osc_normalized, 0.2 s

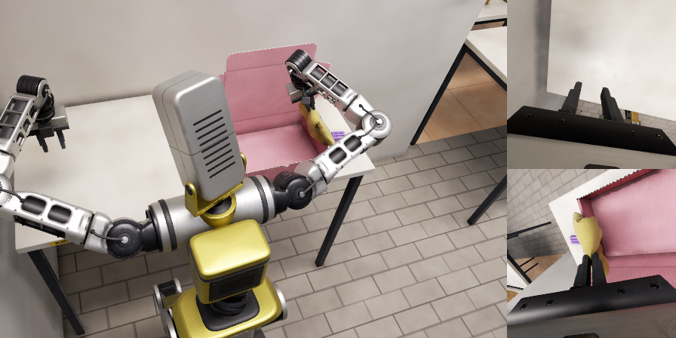R 372 -452 209, -2 -38 -92, 13 91 -38, 5. L 439 342 211, 0 0 -100, -1 -100 0, 36. Base. Camera -536 227 1196, 56 -31 -77, -38 -92 9

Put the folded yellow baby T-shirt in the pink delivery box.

[0.013, 0.128, -0.084, -0.031, 0.027, 0.037, 0.88, 0.000, 0.000, 0.000, 0.000, 0.000, 0.000, 0.35, 0.000, 0.000, 0.000]
